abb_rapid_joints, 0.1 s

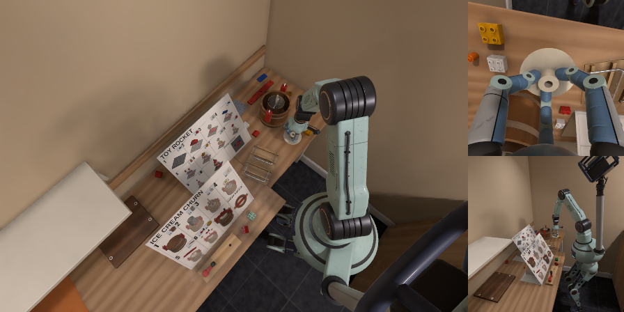R joints 62 32 118 15 27 -122, 181 -388 865, 1 0 -100, 70 72 0, 24, tips 0 -17 146, 20 12 146, -16 10 146. Torso joints 280. Base. Camera 245 181 1861, 16 -34 -93, -94 -34 -4
MoveAbsJ [62.3,32.0,117.8,15.4,27.2,-121.6], vmax, fine, tool0;
g_MoveTo 23.7;
Set_thumb [0.0,-17.0,146.2];
Set_index [20.1,12.0,146.1];
Set_middle [-16.5,9.7,146.2];
Set_torso [280.0];
Set_base [0.0,0.0,0.0];

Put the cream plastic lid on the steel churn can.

MoveAbsJ [62.0,31.1,117.1,14.5,28.8,-120.4], vmax, fine, tool0;
g_MoveTo 9.1;
Set_thumb [0.0,-4.4,140.2];
Set_index [3.3,1.9,138.2];
Set_middle [-1.0,0.6,137.6];
Set_base [-0.2,-0.1,0.0];
